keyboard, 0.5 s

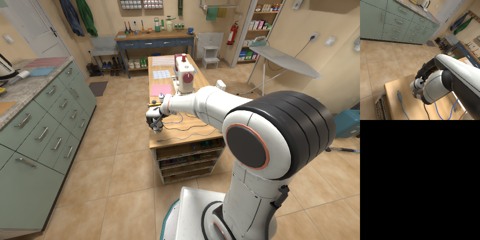R -151 607 488, 0 100 0, -76 0 65, 29, tips 21 40 176, 33 91 178, 8 90 177, -14 58 83, -30 58 75. Camera 686, 0 74 68, 100 0 0

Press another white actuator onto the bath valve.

> d58 r50 w37 e11 x15 thumb 0 1 0 ring -1 2 -2 little -1 1 -2
